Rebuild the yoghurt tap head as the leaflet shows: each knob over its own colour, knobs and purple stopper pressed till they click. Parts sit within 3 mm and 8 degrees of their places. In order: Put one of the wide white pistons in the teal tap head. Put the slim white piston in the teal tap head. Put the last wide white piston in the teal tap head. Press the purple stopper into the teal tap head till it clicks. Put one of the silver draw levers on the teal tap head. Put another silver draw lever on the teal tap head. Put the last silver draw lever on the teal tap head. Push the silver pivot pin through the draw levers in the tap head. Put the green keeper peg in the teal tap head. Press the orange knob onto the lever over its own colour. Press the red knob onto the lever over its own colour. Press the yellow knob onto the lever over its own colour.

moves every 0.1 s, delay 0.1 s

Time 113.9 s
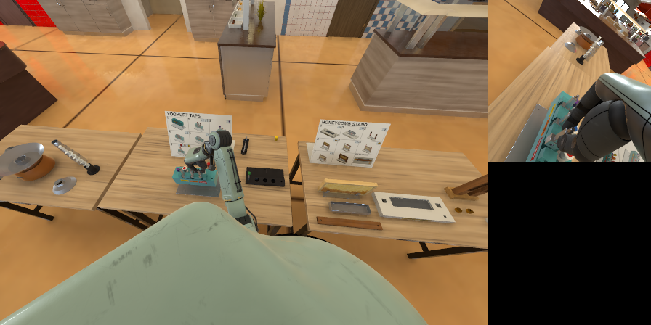C555 R440668357496600501402496518000t520543648i522568650m508554576r486552567e494652283 E553555

R500504500
hold
hold
R500500500
R500496500
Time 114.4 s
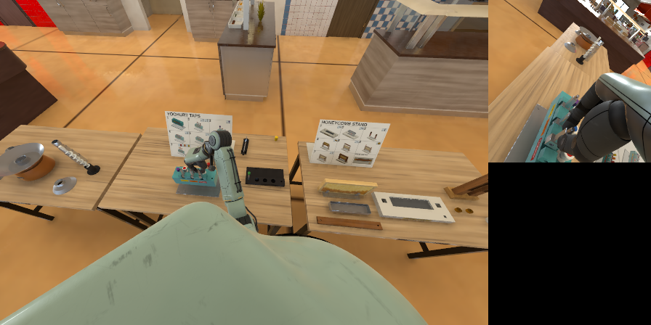C555 R440668357496600501402496518000t520543648i522568650m508554576r486552567e494652283 E553555

R500496500
hold
hold
hold
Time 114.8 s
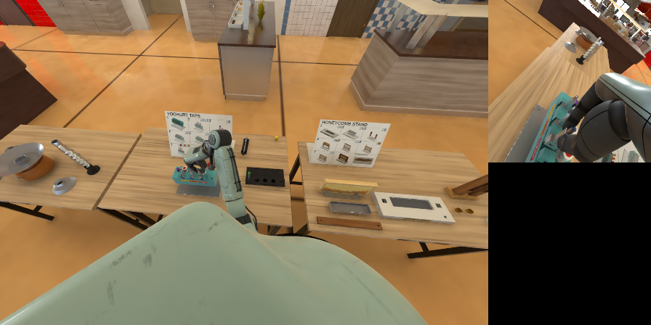C555 R440667356496600501402496518000t520543648i522568650m508554576r486552567e494652283 E553555

hold
R500502500
R500504500501500499500
R500504500
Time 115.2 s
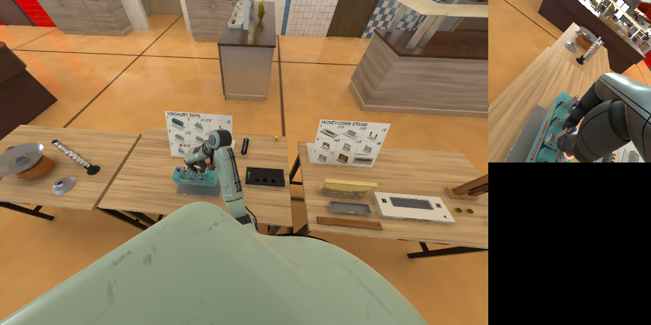C555 R440668356496600501402496518000t520543648i522568650m508554576r486552567e494652283 E553555

R500504499
hold
hold
hold
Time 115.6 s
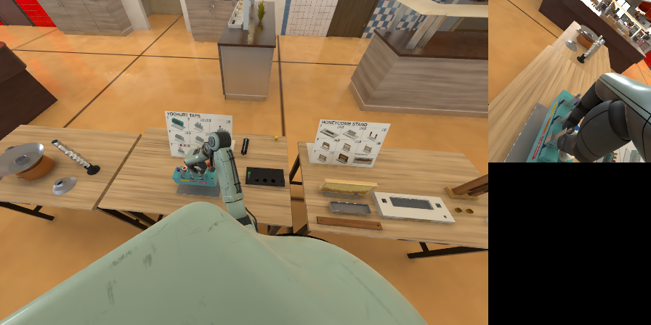C555 R440669356497600501402497518000t520543648i522568650m508554576r486552567e494653282 E553555

R500507500500501500500
R500513501
R501510504
R501503507
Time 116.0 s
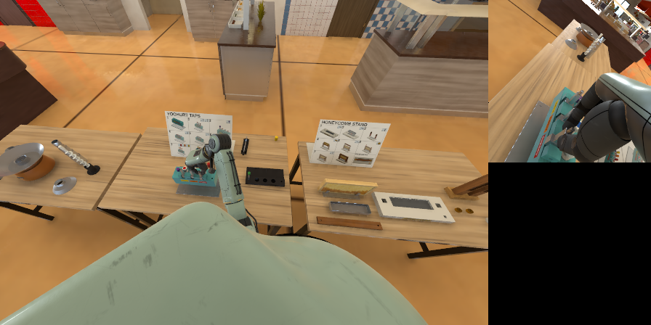C555 R441673357497600501402497519000t520543648i522568650m508554576r486552567e495653281 E553555

R501500505
R500499502
hold
hold
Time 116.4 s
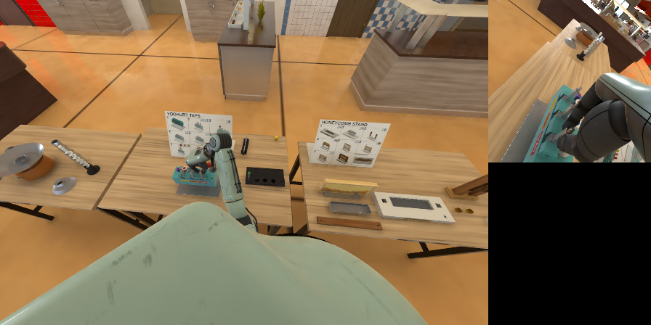C555 R441673359497600501402497519000t520543648i522568650m508554576r486552567e495653282 E553555

R500501500t502514495i502487495
Rt501505499i501495499
Rt500499500i500501500
R500499500500501500500
R500494500500503500500t500499500i500501500
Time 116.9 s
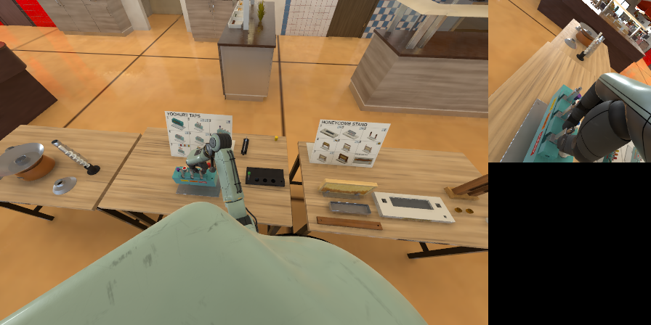C555 R441673359497600501402497519001t520541649i522570650m508554576r486552567e494653282 E553555

R501488501499506500500
R502488503498511499500t500497500i499503500
R504492504497516499500t501493499i499507499m500499503r500498503
R504495505496518500500t500491500i498510500m500499504r500497507
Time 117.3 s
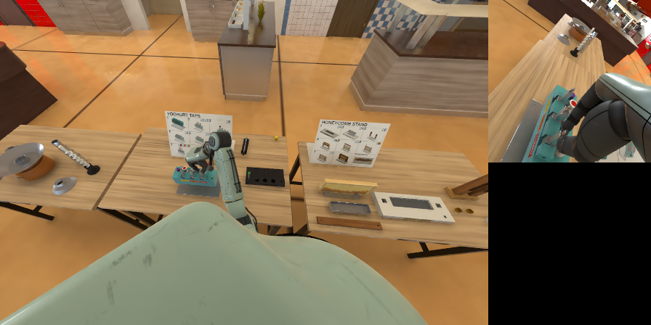C555 R441669359498600499405498532004t520539649i521571650m508554576r486552567e494653282 E553555

R505497506496518500500t500491500i499510500m500498509r500497508
R506497507497518500500m500500506r500498507
R506498507497518500500m499501505r500499505
R506498507497518501500m500500503r500500504
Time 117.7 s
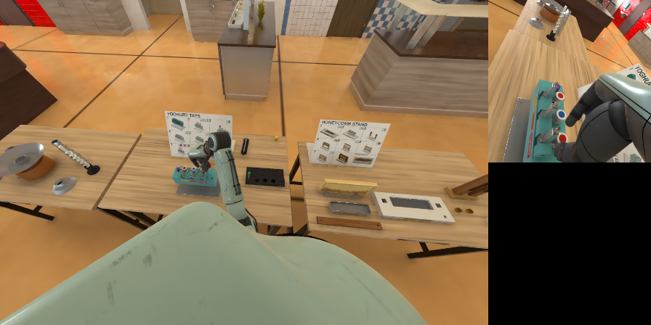C555 R444668362496600494418500557018t520530648i520582650m508553584r487548576e494653281 E553555

R507498508497518501500m500500503
R508500509497518501500
R508500509497518501500m500500502
R509500509497518501500m500500502
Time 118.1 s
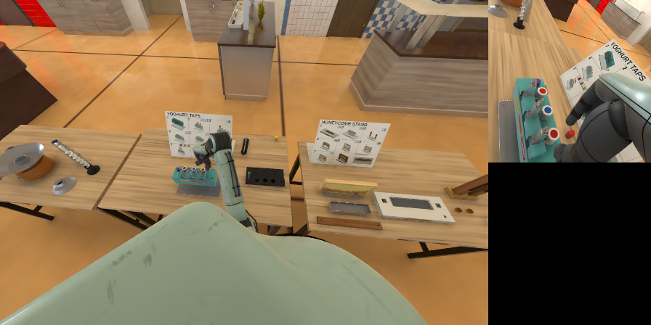C555 R447667366492599490437502578020t520529648i520583650m508553587r487548579e495654280 E553555

R509501510497518502500
R510502511497518502500
R511503511498518502500
R512503512498518502500
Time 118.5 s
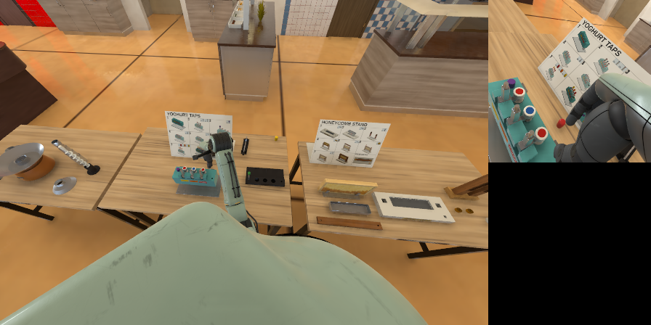C555 R451668370486598488461505592020t520529648i520583650m508553589r487548580e495654279 E553555

R512504512498518502500
R512505513498518503500
R513506513498518503500
R514506514499518503500
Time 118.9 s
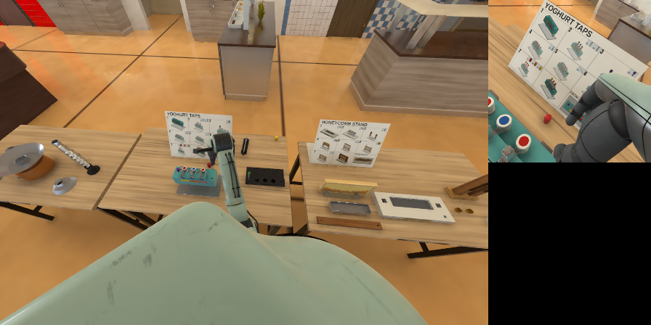C555 R456670376478597490488508599020t520529648i520583650m508553589r487548580e496654280 E553555

R514507514499518503500
R514508514499518503500
R515508515499518503500
R515510515500518503500
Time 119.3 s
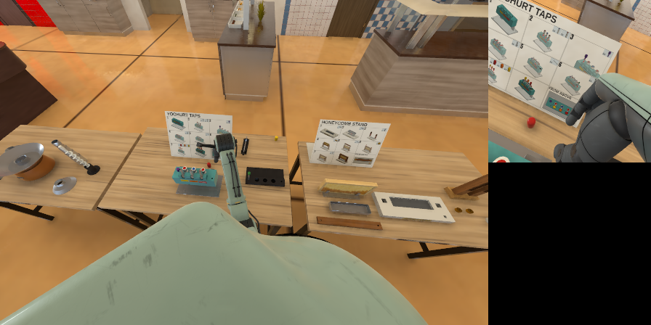C555 R462673383471595494516511598020t520529648i520583650m508553589r487548580e497654281 E553555

R515510515500518503500
R515511514500518503500
R515511515500518503500
R515512515501518503500
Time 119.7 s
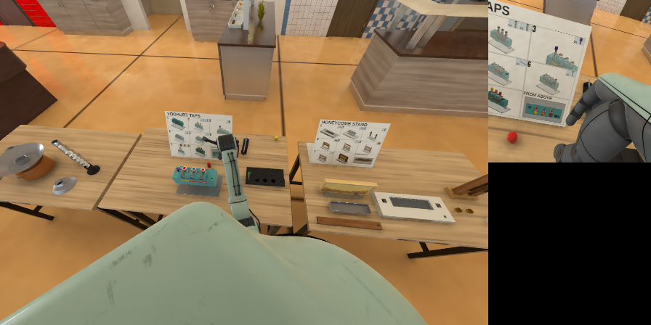C555 R468678390465594503542513590020t520529648i520583650m508553589r487548580e497653282 E553555

R515512515501518503500
R515512515501518503500
R514512514501519503500
R514512514502519503500
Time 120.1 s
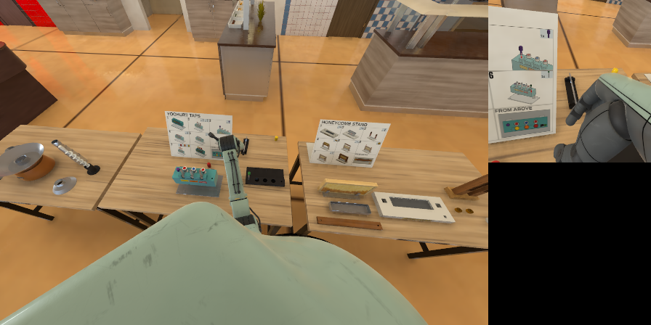C555 R475683397462592514564515575020t520529648i520583650m508553589r487548580e497652284 E553555

R513513514502518503500
R513513513502518503500
R513513513502518503500
R513513513503518502500
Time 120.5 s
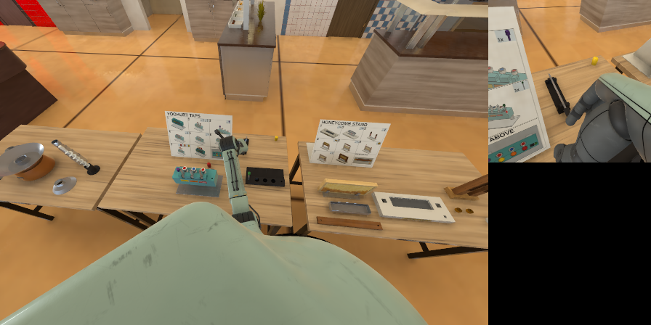C555 R481689404463589526582518554020t520529648i520583650m508553589r487548580e496651287 E553555

R512513513503518502500
R511513512503518502500
R511513512503518502500
R511514511503519502500
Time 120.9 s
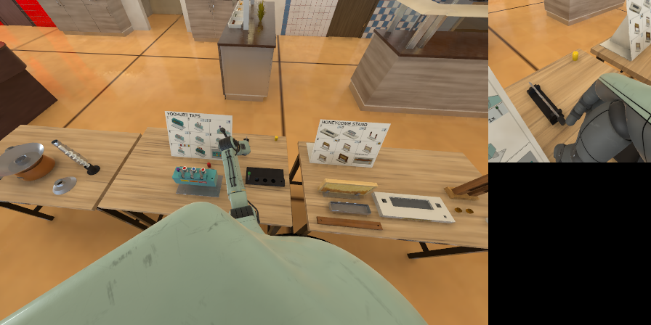C555 R487695411469586540593520531020t520529648i520583650m508553589r487548580e495648292 E553555

R511514511503519502500
R510514511503518502500
R509514511503518501500
R508514510503517501500
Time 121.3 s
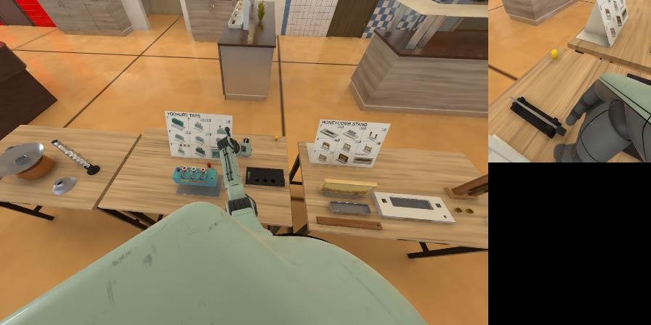C555 R492701416479583551597522504020t520529648i520583650m508553589r487548580e492642300 E553555

R507514509503516501500
R505515506503514501500
R503515504502510500500
R502510502
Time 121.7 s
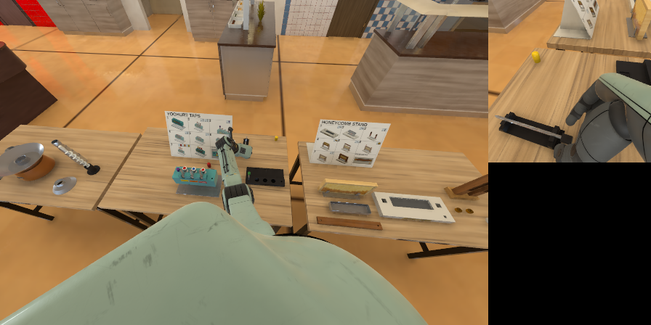C555 R495708420490580559596524483020t520529648i520583650m508553589r487548580e489633309 E553555

R501502501500501500500
hold
R500499499
R500501499i500499500
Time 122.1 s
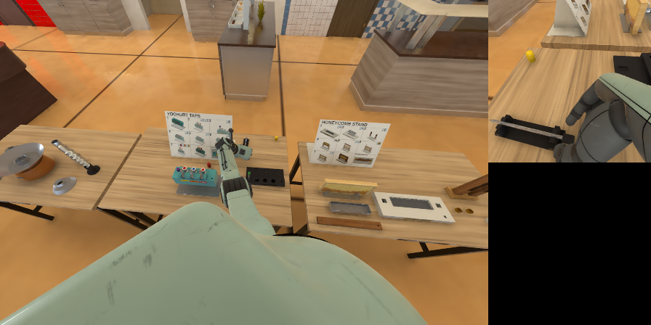C555 R495710421492580559595524481020t520529648i520583650m508553589r487548580e489632310 E553555

R500507499t500504500i500495500
R500514499
R499515499t500504500i501495500
R499511499t500504500i501495500
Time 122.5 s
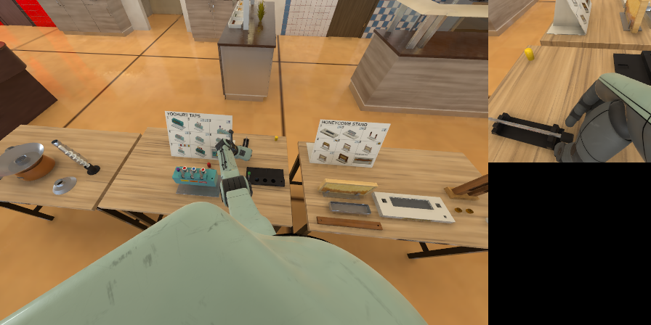C555 R495714420492580559595524481014t520533648i520579650m508553589r487548580e488629313 E553555

R500505500i501495500
Rt499504500i500495500
Rt499504500i500495500
Rt500504500i500495500
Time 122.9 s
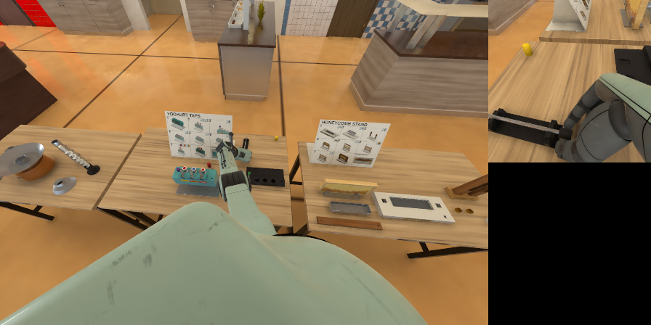C555 R495716420492580559595524481007t519537649i521573650m508553589r487548580e488627314 E553555

Rt500504500i500494500
Rt500502499i500497499
Rt501509497i502490496m500500498r500500498
Rt502517494i503484493m500500496r500500496
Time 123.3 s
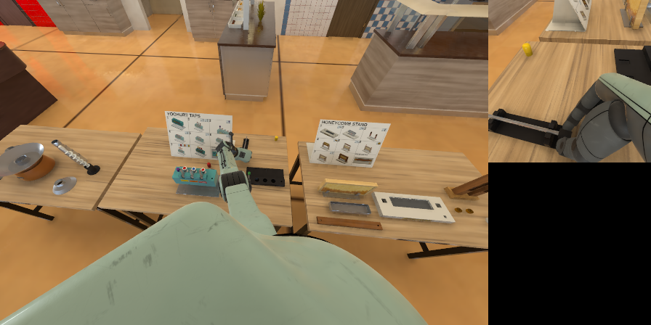C555 R495716420492580559595524481004t519538649i521570651m508553589r487548580e488627314 E553555

Rt502520494i503481493
Ri503482493m500500496r500500496
Rt502519494m500500496r500500497
Rm500500496r500500497
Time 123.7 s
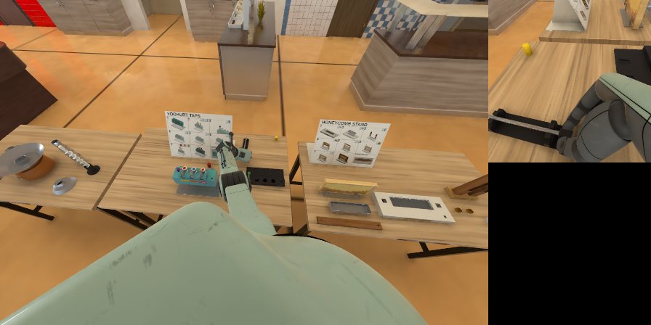C555 R495716420492580559595524481002t519540648i522569650m508553584r487549575e488627314 E553555

R500494500m500500496r500501497
R500486500
R501478499m500500496r500501497
R502473498500498500500
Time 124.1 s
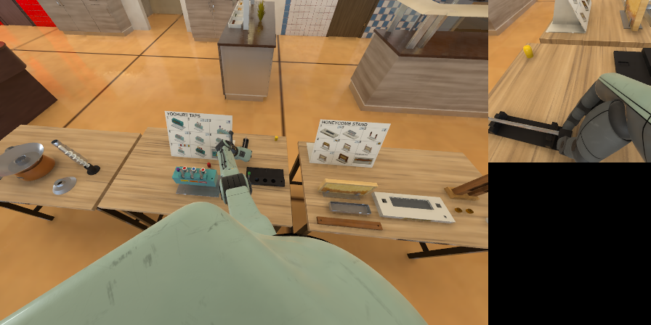C555 R495712420492580559595524481002t519540648i522569650m508553580r486549571e489632310 E553555

R503473497501496500500m500500497r500501497
R506478494501492499500
R508482492500489498500
R509483489500488498500t503519494m500501499r500501499
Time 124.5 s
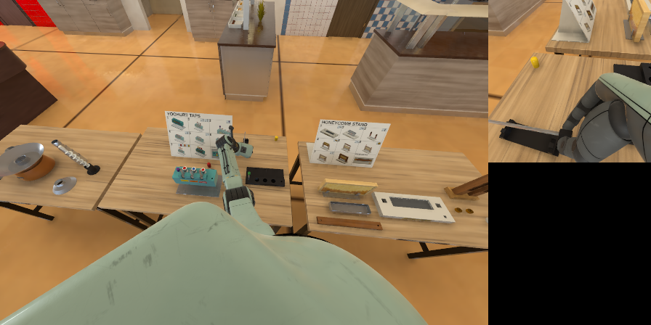C555 R497701418487580558597523490002t518540648i522569650m509553577r486551568e493642300 E553555

R510482485501486498500
R510482481501485498500
R510481477501484498500
R510481473501483498500
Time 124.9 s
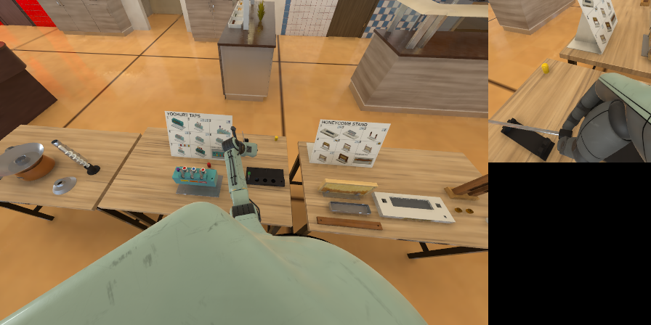C555 R501692411477581554597520511002t518540648i522569650m509554576r486551567e499651286 E553555

R509483469502483498500
R508484466502482498500
R506486464501481499500
R504488464501482499500
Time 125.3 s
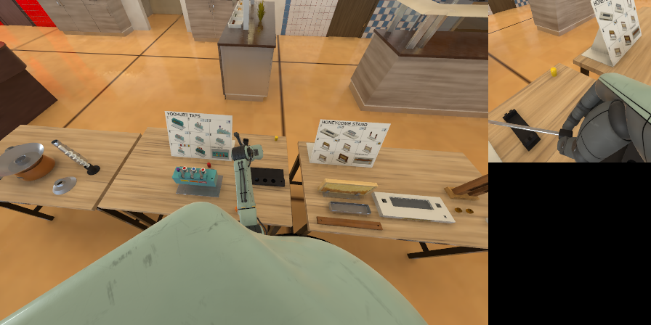C555 R504685396466581548591516537002t518540648i522569650m509554576r486551567e504659269 E553555

R503490464502482498500
R501492465502481499500t504519494
R499494467502481499500
R498496468502482499500
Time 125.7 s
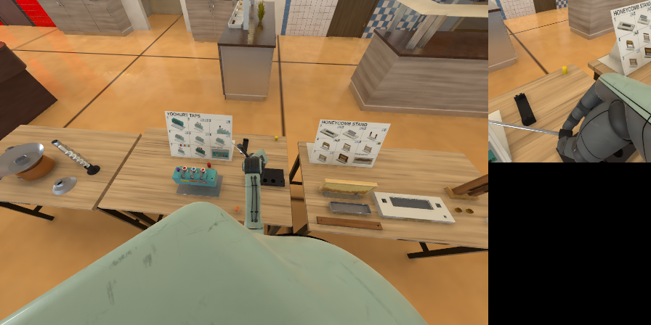C555 R504680380456581539578513562002t519540648i522569650m509554576r486551567e507662253 E553555

R497498470502482499500
R496498473502481500500
R494499475502481500500
R493501477502482500500
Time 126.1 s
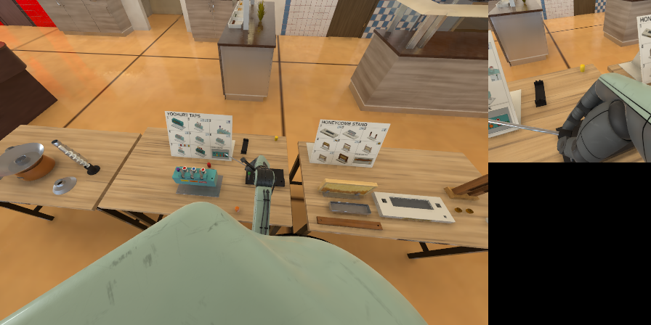C555 R502679367448580528557509581002t519540648i522569650m509554576r486551567e507663243 E553555

R492502479502482500500
R491503481502482500500
R489504484502482500500
R487506486501481500500
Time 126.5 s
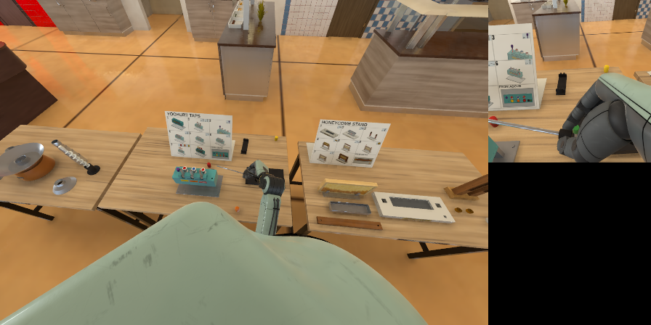C555 R498680357442580516533505594002t519540648i522569650m509554576r486551567e507663239 E553555

R487508490501485500500
R487509495501491500500
R491507498500495501500
R496503499500498501500
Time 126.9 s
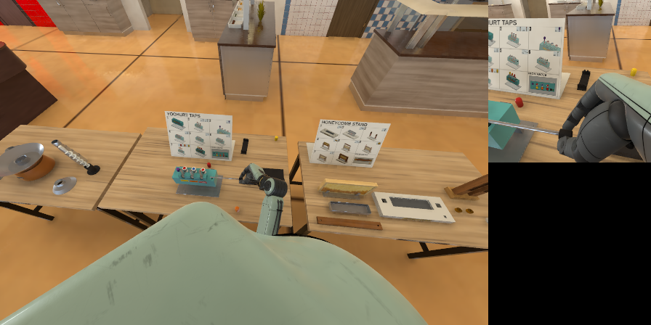C555 R492683353441580506514503599002t519540648i522569650m509554576r486551567e507663239 E553555

hold
hold
R498500502500502500500
R496501502500504500500
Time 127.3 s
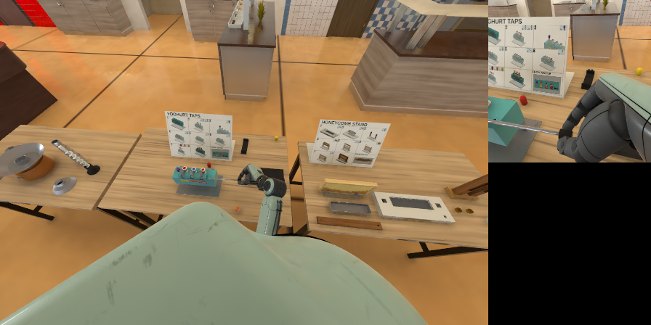C555 R492684353440580505513503599002t519540648i522569650m509554576r486551567e507663238 E553555

R497501501t505519494
hold
hold
R499500501
